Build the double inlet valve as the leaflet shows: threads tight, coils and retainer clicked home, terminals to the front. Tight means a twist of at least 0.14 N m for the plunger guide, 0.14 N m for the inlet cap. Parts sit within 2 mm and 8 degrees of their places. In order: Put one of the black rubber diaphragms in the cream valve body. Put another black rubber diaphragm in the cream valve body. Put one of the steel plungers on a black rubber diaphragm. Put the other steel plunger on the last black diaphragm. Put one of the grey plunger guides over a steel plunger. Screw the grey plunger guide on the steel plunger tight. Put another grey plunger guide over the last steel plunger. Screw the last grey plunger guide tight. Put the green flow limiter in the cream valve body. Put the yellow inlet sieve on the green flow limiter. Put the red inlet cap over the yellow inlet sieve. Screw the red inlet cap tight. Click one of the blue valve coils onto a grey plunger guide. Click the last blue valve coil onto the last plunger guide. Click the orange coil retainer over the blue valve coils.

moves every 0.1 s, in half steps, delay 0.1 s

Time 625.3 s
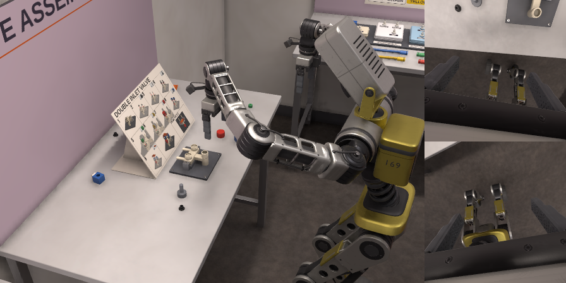C535 R580716646500600500547500588110e620695697 L498725591500600500547500588110e525693528

hold
B501500502
B502500506
B504500512
B507500518
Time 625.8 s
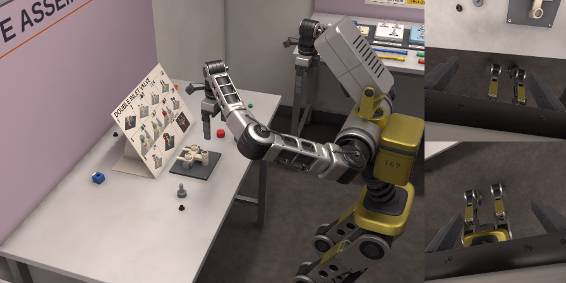C535 R579716646500600500546500589110e618695697 L498725589500600500546500589110e525693527

B510500525
B512500531
R498500499 L499500497 B514501536
B516501541
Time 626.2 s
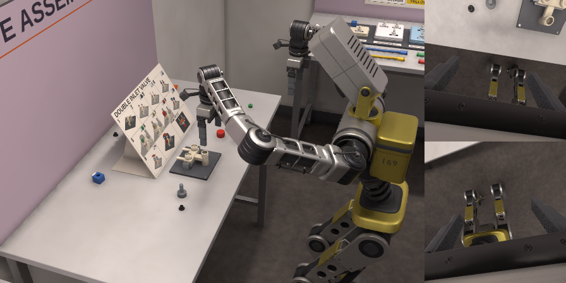C535 R569716644500600500539500592110e606695698 L493725580500600500539500592110e525693521

B518501546
B520501552
B521501557
B523501561
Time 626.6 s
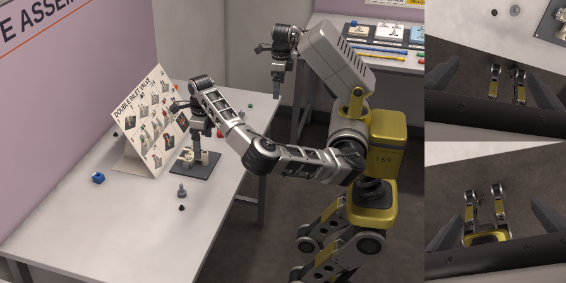C535 R550716636500600500523500597110e575695695 L486725560500600500522500597110e528693506

B525501565
B526502569
R498500499 B528502572
B529502575
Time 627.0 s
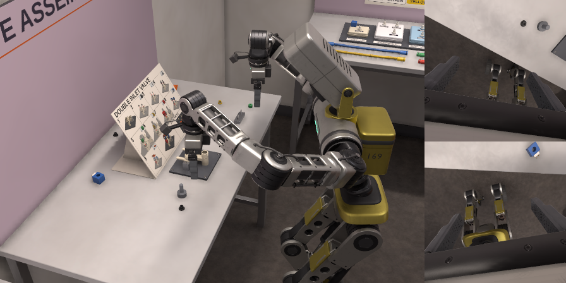C535 R532716624500600500505500600110e550695688 L482725538500600500505500600110e533693495

B530502578
L501500498 B530502580
R501500498 B531502581
B532503583
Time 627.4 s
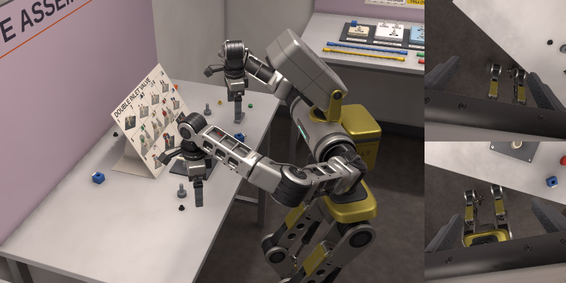C535 R509716601500600500478500597110e505695665 L485725505500600500477500597110e546693475

B532503584
B532502584
B532502584
B532503584
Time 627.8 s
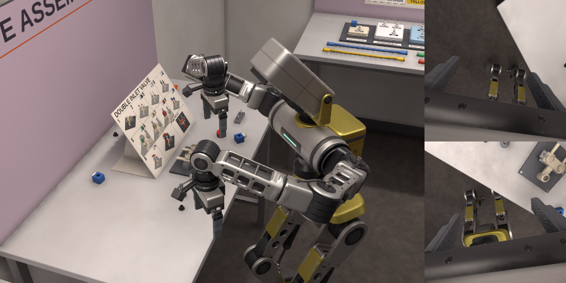C535 R495716577500600500456500590110e481695643 L493725478500600500456500590110e558693465

B532503583
B531502581
L500500500 B530502580
B529502578
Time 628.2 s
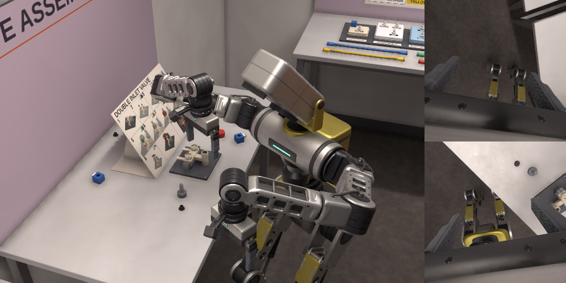C535 R486716545500600500433500574110e452695599 L512725449500600500433500574110e580693453

B528502575
B527502571
B526502568
B525501565
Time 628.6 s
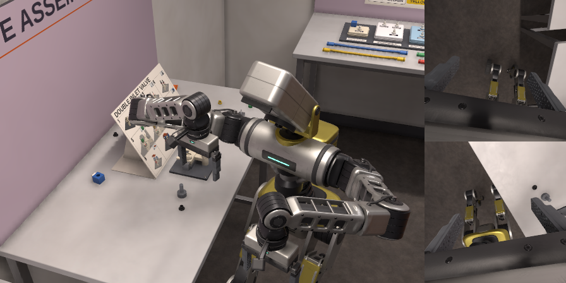C535 R486716518500600500418500557110e440695563 L532725430500600500418500557110e598693450

B523501561
L499500502 B522501556
B520501551
B518501546
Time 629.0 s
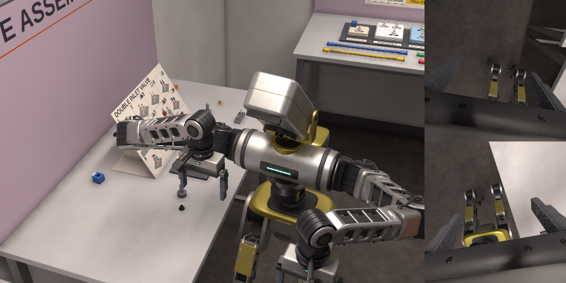C535 R489716500500600500410500544110e437694540 L548725420500600500410500544110e609693450

R499500502 B515501540
B513500535
B511500530
L497500501 B509500524
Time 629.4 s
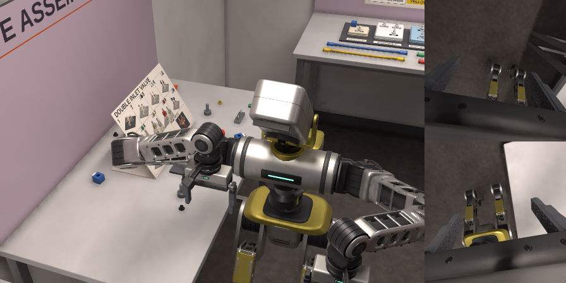C535 R493716486500600500406500533110e437695519 L562725414500600500405500533110e619693451

L498500499 B507500517
R499500502 B505500511
B502500506
hold
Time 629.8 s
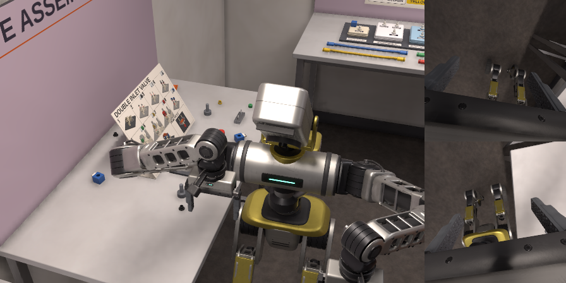C535 R495716481500600500404500528110e438695509 L567725412500600500404500528110e623693451

hold
hold
L498500499
hold
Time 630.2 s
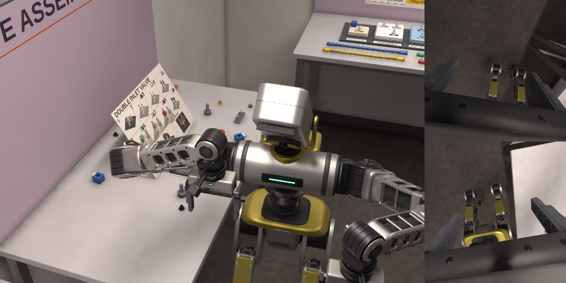C535 R496716481500600500404500528110e438695509 L567725412500600500404500528110e623693452

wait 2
B497500500
B490500499
B481500499
B473500498
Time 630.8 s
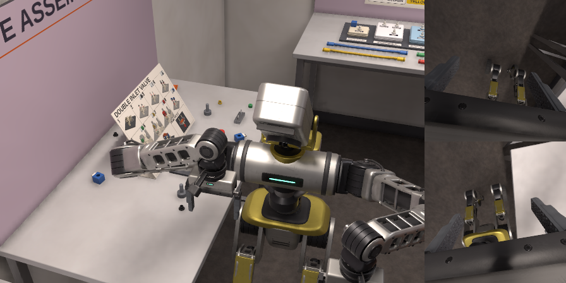C535 R496717482500600500404500528110e438695511 L567725413500600500404500528110e624693453

B465500497
B457500497
B450500497
B444500496
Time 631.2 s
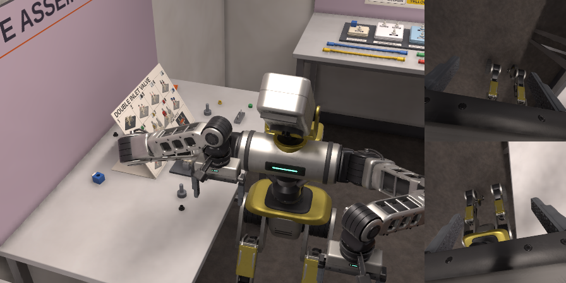C535 R500717500500600500404500529110e444695532 L571725430500600500404500529110e628693472

B440500496
B436501496
B433501495
B431500495
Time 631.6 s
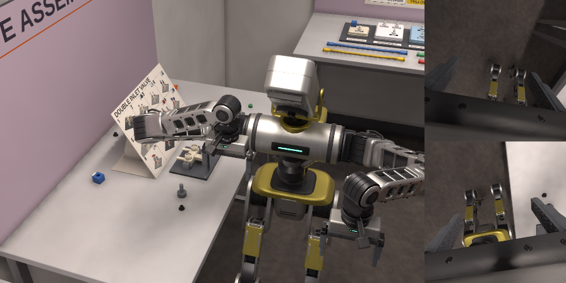C535 R508716527500600500405500530110e452695560 L578725456500600500405500530110e636693498

B431500495
B432500495
B434500495
B436500496
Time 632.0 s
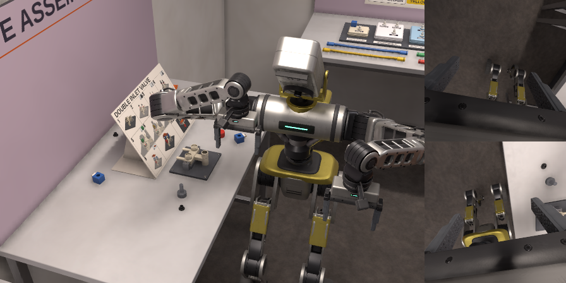C535 R515716553500600500405500532110e458695583 L584725482500600500405500531110e641693519

B440501496
B445501496
B451500496
B458500497
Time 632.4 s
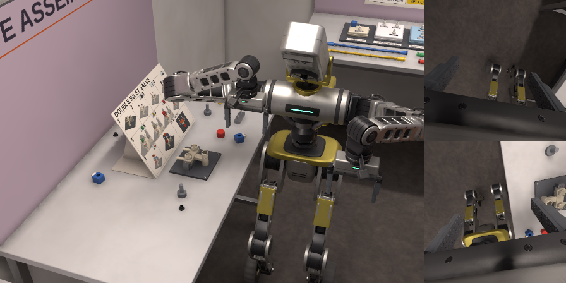C535 R523716579500600500406500533110e467695610 L591725507500600500405500533110e649693543

B465500498
B473500498
B482500498
B491500499
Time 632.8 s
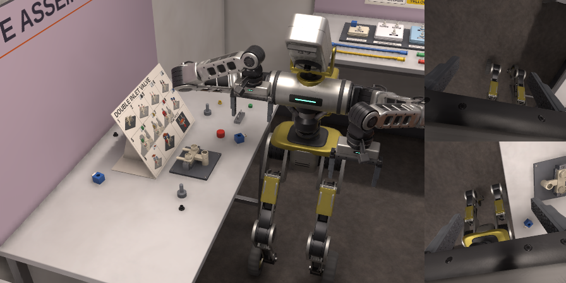C535 R528716595500600500406500533110e472695626 L595725522500600500406500533110e653693558

hold
B499500500
hold
B497500500
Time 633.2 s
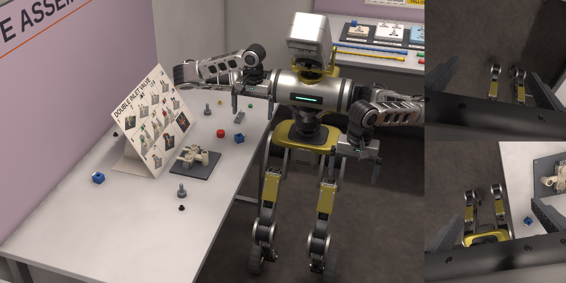C535 R528716597500600500406500534110e473695628 L596725524500600500406500534110e654693560

B496500500
B495500500
B494500500
B493500499
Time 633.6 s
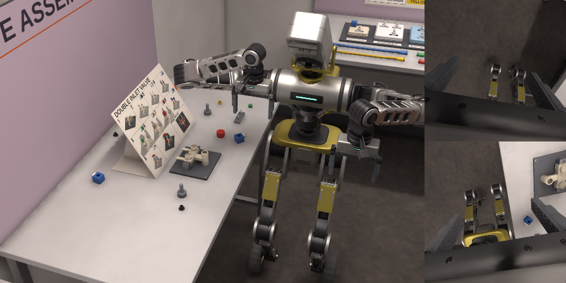C535 R529716599500600500406500534110e473695630 L596725526500600500406500534110e655693562

B493500499
B493500500
B492500500
B491500499
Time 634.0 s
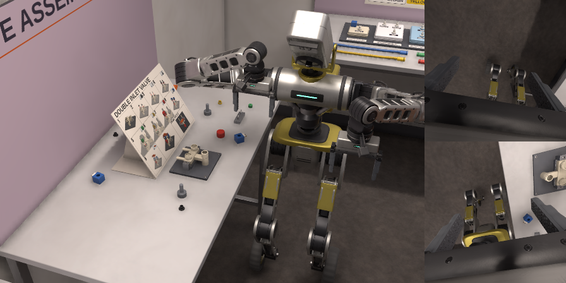C535 R530716601500600500406500534110e474695633 L597725528500600500406500534110e655693564

B490500499
B490500499
B490500499
B490500499
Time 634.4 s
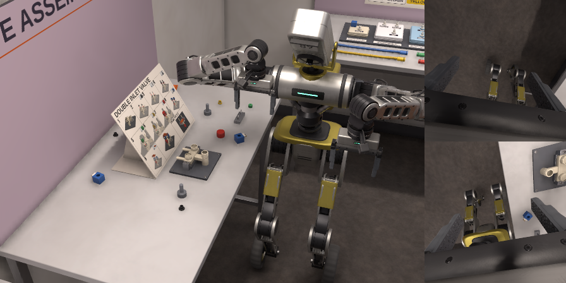C535 R531716606500600500406500534110e476695638 L598725533500600500406500534110e657693569

B490500500
B490500500
B489500499
B489500499
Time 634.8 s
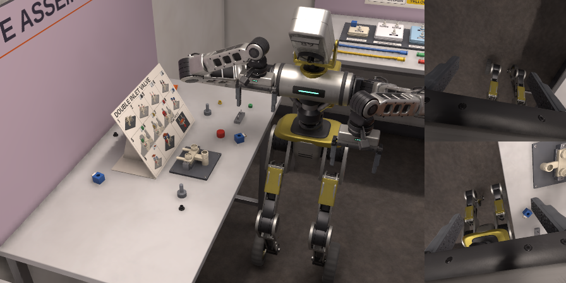C535 R533716610500600500406500534110e477695641 L599725536500600500406500534110e658693572

B489500499
B490500499
B490500499
B491500500
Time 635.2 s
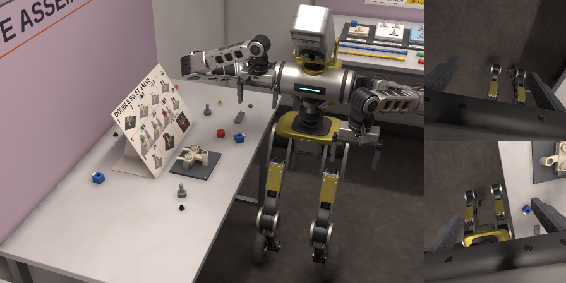C535 R534716615500600500406500535110e479695647 L601725541500600500406500534110e660693577

B491500500
B491500499
B492500499
B493500500
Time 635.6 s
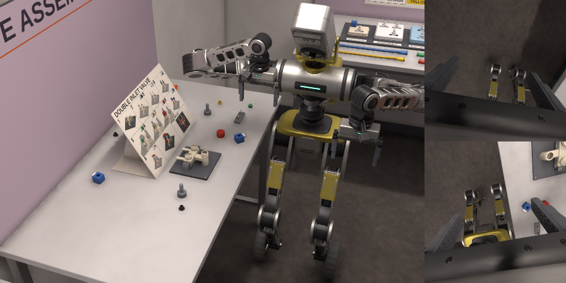C535 R535716618500600500406500535110e480695650 L602725545500600500406500535110e660693580

B493500500
B494500499
B495500499
B496500500
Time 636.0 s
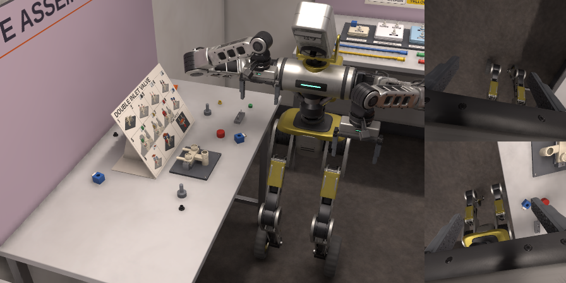C535 R536716621500600500406500535110e481695653 L603725548500600500406500535110e661693583

B497500500
B497500500
hold
hold
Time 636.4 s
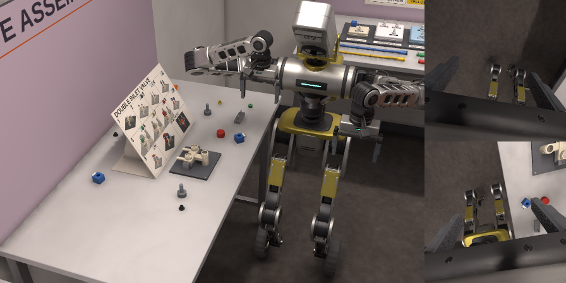C535 R537716623500600500406500535110e481695655 L603725549500600500406500535110e662693584

hold
hold
hold
hold
hold
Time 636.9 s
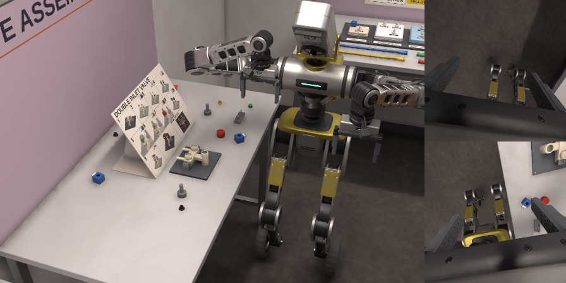C535 R537716623500600500406500535110e481695655 L603725549500600500406500535110e662693584

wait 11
R491504507505506496460e493498517
R482510515511514490460e483496536
R468518527517526482460e469510556
R456526539522538474460e457534572
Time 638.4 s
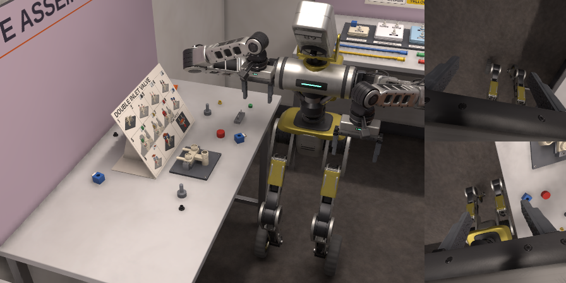C535 R534718625505600505409503542070e479694659 L603725549500600500406500535110e662693584

R443532553526552464460
R432532564527564458487
R428528571523570460500
R428524574519572465500
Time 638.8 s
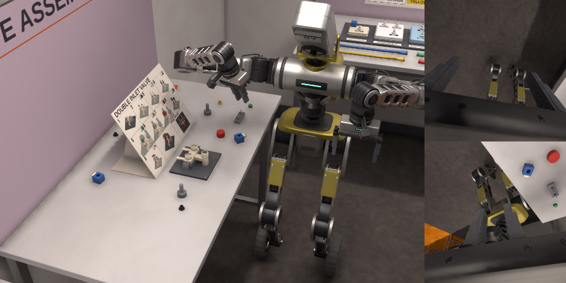C535 R521725637537592515437513577028e469706680 L603725549500600500406500535110e662693584

R429518577513572470500
R429512581510568478500
R432508588508562486500
R435506590505558491500e557550615
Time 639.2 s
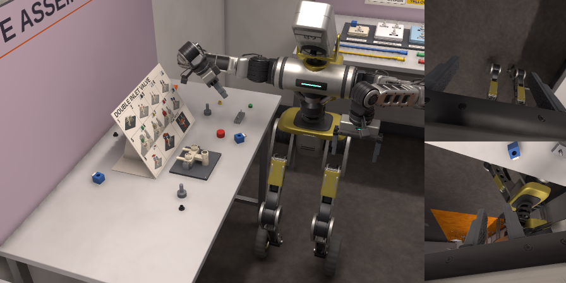C535 R505728654559581496488513598028e471720715 L603725549500600500406500535110e662693584

R437504591508556495500e562540599
R438502593508552498500e573504597
R441500600509546501500e589464601
R443500604511544502500e596444589 Le500502500
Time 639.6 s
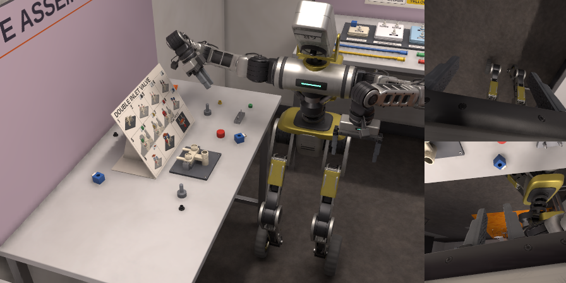C535 R491729675557579476530508595028e485726739 L603725549500600500406500535110e662693584

R443502604512542503500e592438568
R442504603513542501500e581440548
R441506600512542500500e568446531
R440510597510540499500e553452517
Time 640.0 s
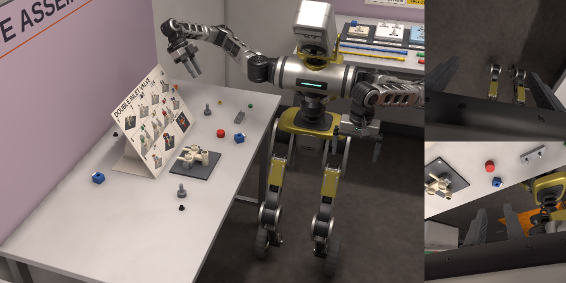C535 R477730700545582464562500578028e509711756 L603725549500600500406500535110e662693584

R439514596509542496500e534462509
R435518594508544495500e517480503
R431526589504548493500e501488498
R425534583501552491500e489486491
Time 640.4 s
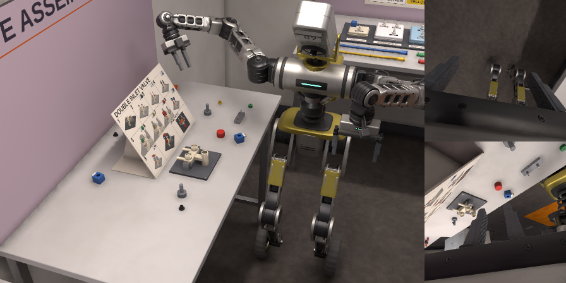C535 R465732718536582456582494557028e513706757 L603725549500600500406500535110e662693584

R417542574496556491500e474500489
R409552560491560492500
R402564533482566494500
R397570509476570497500
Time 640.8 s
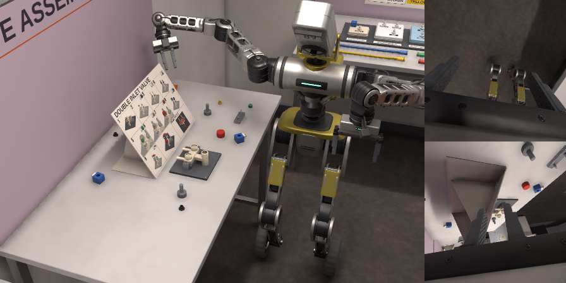C535 R447742733519577439598489516028e509707755 L603725549500600500406500535110e662693584

R397572481473568503500
R401574460473566510500
R409572442474560513500
R419568429477554515500
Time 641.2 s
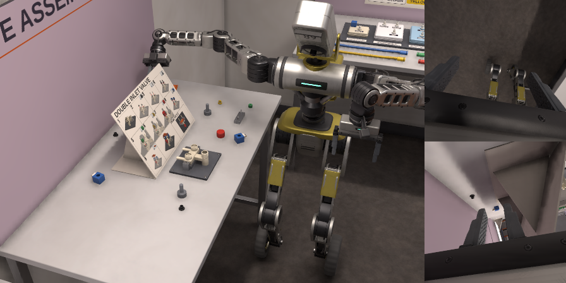C535 R426757729481562424595491469028e506720756 L603725549500600500406500535110e662693584

R425562419481548517500
R433556414483542518500
R439552411486536515500
R443550408491530515500
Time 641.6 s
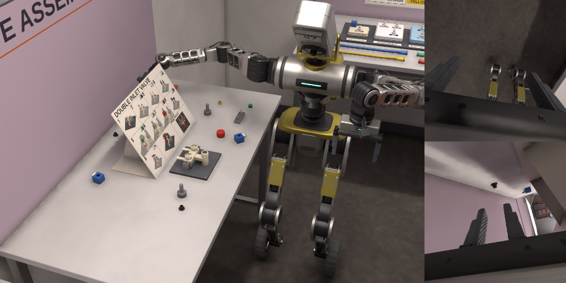C535 R409772710447546429578494437028e510736756 L603725549500600500406500535110e662693584

R450542415495520513500
R457532423498510508500
R464524439502500504500
R469518454505494503500
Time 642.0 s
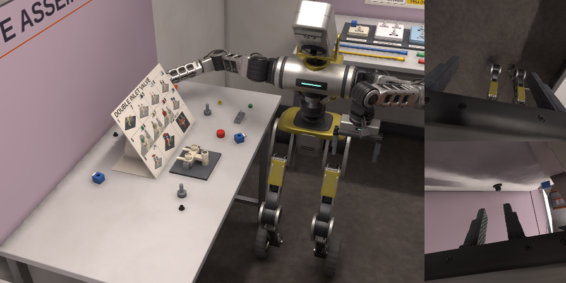C535 R401779696437541434572497430028e504741752 L603725549500600500406500535110e662693584

R479510473506492501500
R488504488505494499500
R495500497503496499500
hold
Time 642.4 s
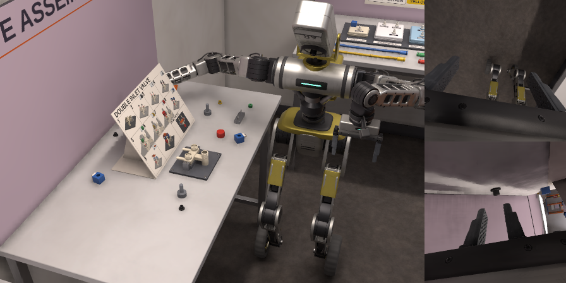C535 R397781691441544432575500434028e497742747 L603725549500600500406500535110e662693584

hold
hold
R495504492
R490510485
R480518474
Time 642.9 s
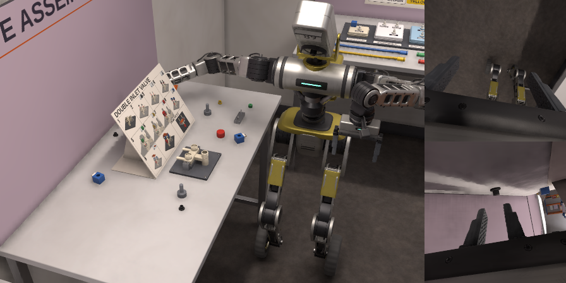C535 R396781690441544432575500434028e497742746 L603725549500600500406500535110e662693584

R474524466
R473524463
R477520468
R484512479
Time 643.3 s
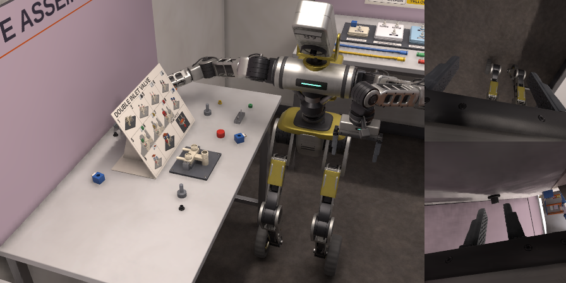C535 R391786684441544432575500434028e491744740 L603725549500600500406500535110e662693584

R491508488
R496504495
hold
hold
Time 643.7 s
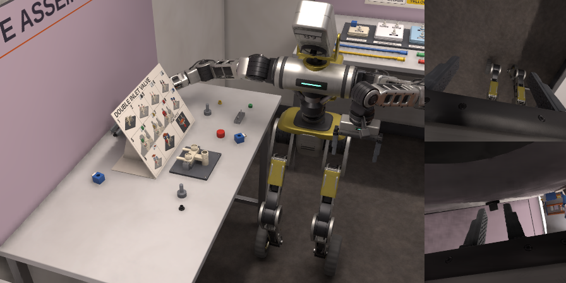C535 R389788680441544432575500434028e489745737 L603725549500600500406500535110e662693584

R500500500500498500472
hold
hold
hold
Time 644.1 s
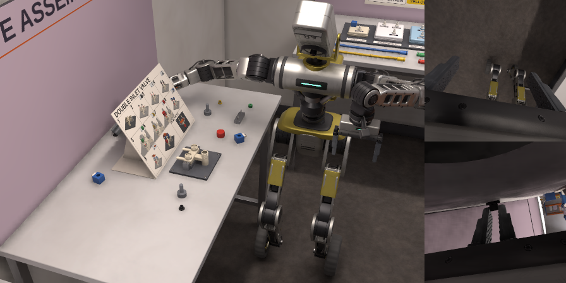C535 R389788680441544432576500435012e488746736 L603725549500600500406500535110e662693584

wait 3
R500498500
R500496500
R506490501497496501500
R515482506495492501500
R525474517493488500500
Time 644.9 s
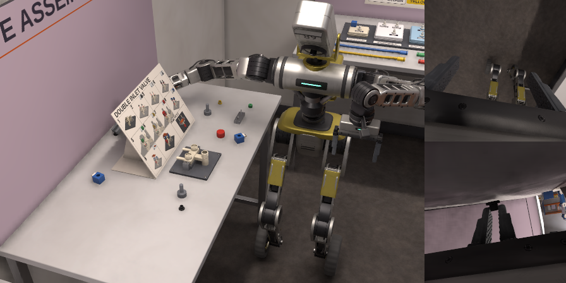C535 R390786681443542429578499437012e490746738 L603725549500600500406500535110e662693584

R534462529493482500500
R544452547494480499500
R550446564496480495500
R555442576501478491500e528474535
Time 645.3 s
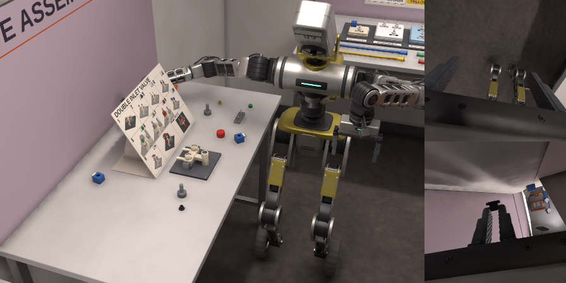C535 R398777689452540422584496446012e494745742 L603725549500600500406500535110e662693584

R556440582505478491500
R557442585508480491500
R561444585510478487500
R566446581514476488500
